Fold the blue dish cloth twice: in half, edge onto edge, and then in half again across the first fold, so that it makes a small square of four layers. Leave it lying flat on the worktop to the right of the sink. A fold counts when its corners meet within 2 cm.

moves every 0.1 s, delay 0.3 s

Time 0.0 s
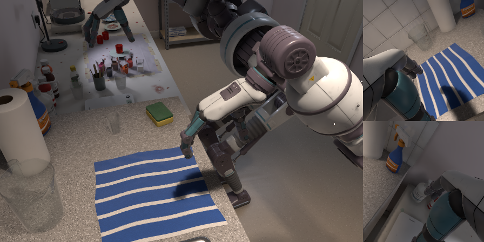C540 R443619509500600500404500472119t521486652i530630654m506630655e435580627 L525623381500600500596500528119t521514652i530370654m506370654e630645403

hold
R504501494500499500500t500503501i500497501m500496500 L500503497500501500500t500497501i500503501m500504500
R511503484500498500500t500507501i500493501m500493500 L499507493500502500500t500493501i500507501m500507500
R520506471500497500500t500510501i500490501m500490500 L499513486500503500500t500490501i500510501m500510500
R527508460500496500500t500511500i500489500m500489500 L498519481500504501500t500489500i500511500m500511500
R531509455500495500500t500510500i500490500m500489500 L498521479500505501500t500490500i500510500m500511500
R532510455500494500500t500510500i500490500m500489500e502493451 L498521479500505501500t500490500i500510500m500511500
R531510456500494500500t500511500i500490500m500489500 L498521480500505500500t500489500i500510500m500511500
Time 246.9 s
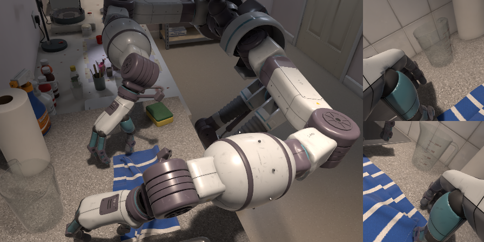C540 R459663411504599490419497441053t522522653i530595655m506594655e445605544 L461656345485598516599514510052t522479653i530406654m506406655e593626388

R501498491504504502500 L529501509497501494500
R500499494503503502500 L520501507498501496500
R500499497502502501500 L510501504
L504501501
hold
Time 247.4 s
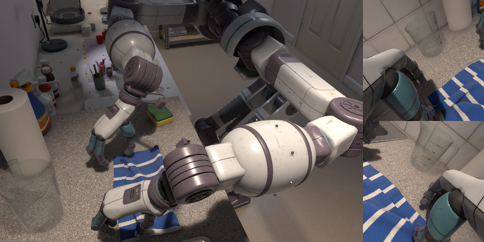C540 R459662408501600496415499447053t522522653i530595655m506594655e451603537 L475656349494599511600506508052t522479653i530406654m506406655e605619391

R500501499
L499501500
R500502500 L499506501
R500503500 L499512501
R500505500 L499516501
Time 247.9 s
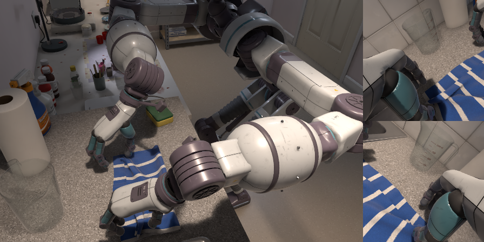C540 R459662407500600498414499449053t522522653i530595655m506594655e452603535 L478657350495599510600504507052t522479653i530406654m506406655e608617392

R500505500 L499517500
R500505500 L499514501
R500503500 L499511501
hold
L500502500
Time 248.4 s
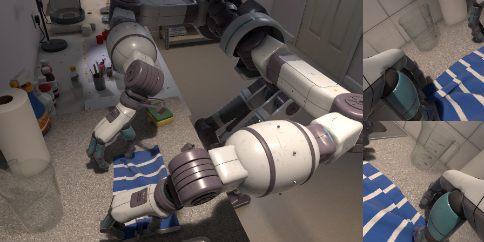C540 R459664407500600498414499449053t522522653i530595655m506594655e452603534 L478663350495599510600504507052t522479653i530406654m506406655e608617392

hold
hold
R500500502500503501500 L499499500t500497500i500503500m500504500
R501499504500506501500 L497499499t500496500i500505500m500505500
R502499505500508501500 L496500499t500496500m500505500
R501499505501508502500 L496500499t500496500i500504500m500505500
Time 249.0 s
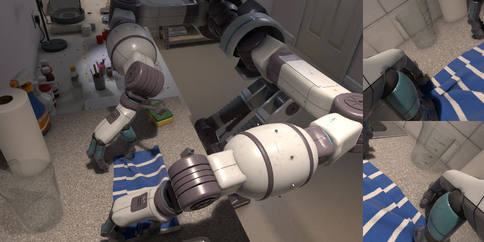C540 R459665407500600498414499449053t522522653i530595655m506594655e452604534 L477666350495599510600504507052t522479653i530406654m506406655e608617392

R501499505501508502500 L496500499i500504500m500505500
R500498505500508501500 L496500499t500497500i500504500m500505500
R500500503e501503497 L497500499t500497500i500504500m500505500
R500502501501502500500e500508497 Lt500497500i500504500m500505500
R500504500e499513498 L499500500t499497500i500504500m500505500
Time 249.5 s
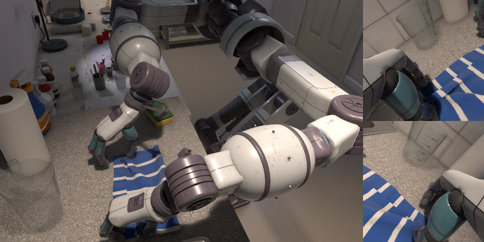C540 R459664409497600498408497460053t522522653i530595655m506594655e454602533 L476665350495599510600504507040t522474653i530412654m506413655e606618391

R500503500e498513499 Lt499496500i500504500m500505500
R501503500 L500500500i500504500m500505500
R500503500 Lt500496500i500504500m500505500
L500498500t500496500i500504500m500505500
R500501500 Lt500496500i500504500m500505500
